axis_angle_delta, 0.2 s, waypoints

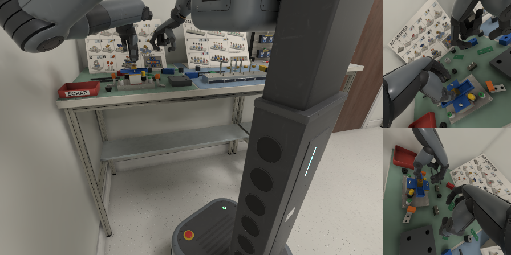R 510 -28 987, 1 1 -100, 89 46 1, 21, tips 17 21 108, 26 72 109, 6 44 75, -13 40 67. L 534 105 968, 0 0 -100, -91 41 0, 34, tips 17 -21 124, 26 -73 124, 6 -72 125, -13 -40 66. Base. Camera -278 454 1104, 68 -55 -48, -63 -78 1

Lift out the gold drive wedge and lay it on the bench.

right position: 0.0 0.0 0.0; gripper: 2.0; thumb: 0.0 0.1 0.0; index: 0.0 0.0 0.0; middle: 0.0 0.0 0.0; ring: 0.0 0.0 0.0
left position: -1.1 0.7 -0.3; rotation: 0.21 0.12 0.97 2.1; gripper: 3.1; thumb: 0.1 -0.6 -0.1; index: 0.0 0.2 0.0; middle: 0.0 0.1 0.0; ring: 0.0 0.0 -0.1
base: 0.0 0.0 0.0
